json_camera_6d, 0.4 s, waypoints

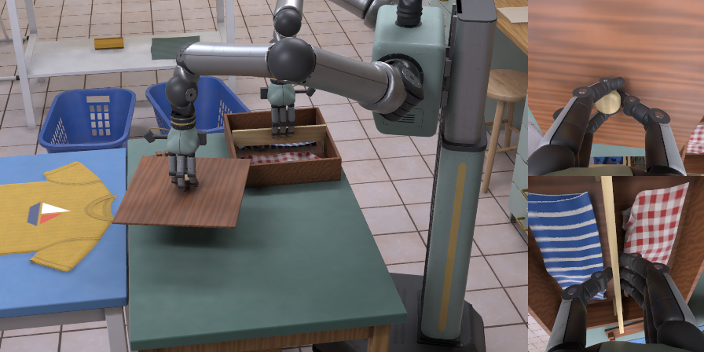R 49 -127 2372, 2 92 40, 14 39 -91, 2, tips 0 -11 144, 23 8 146, 0 8 146, -23 8 146. L -191 12 2051, 0 90 44, 15 -43 89, 17, tips 0 8 142, 23 3 145, 0 -26 146, -23 1 144. Base. Camera 1191, -1 -86 -51
{"right": {"position": [0.049, -0.127, 2.372], "rotation": [0.990, -0.074, 0.118, 0.138, 0.394, -0.909], "gripper": 0.002, "thumb": [0.000, -0.011, 0.144], "index": [0.023, 0.008, 0.146], "middle": [0.000, 0.008, 0.146], "ring": [-0.023, 0.008, 0.146]}, "left": {"position": [-0.191, 0.012, 2.051], "rotation": [-0.989, -0.062, 0.132, 0.146, -0.435, 0.889], "gripper": 0.017, "thumb": [0.000, 0.008, 0.142], "index": [0.023, 0.003, 0.145], "middle": [0.000, -0.026, 0.146], "ring": [-0.023, 0.001, 0.144]}, "base": [0.000, 0.000, 0.000]}

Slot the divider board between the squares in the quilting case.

{"right": {"position": [0.049, -0.118, 2.378], "rotation": [0.990, -0.074, 0.118, 0.138, 0.394, -0.909], "gripper": 0.000, "thumb": [0.000, 0.018, 0.126], "index": [0.023, -0.008, 0.138], "middle": [0.000, -0.009, 0.138], "ring": [-0.023, -0.008, 0.138]}, "left": {"position": [-0.191, 0.010, 2.050], "rotation": [-0.989, -0.062, 0.132, 0.146, -0.433, 0.889], "gripper": 0.002, "thumb": [0.000, -0.013, 0.130], "index": [0.023, 0.002, 0.145], "middle": [0.000, 0.003, 0.132], "ring": [-0.023, 0.007, 0.141]}, "base": [0.000, 0.000, -0.001]}
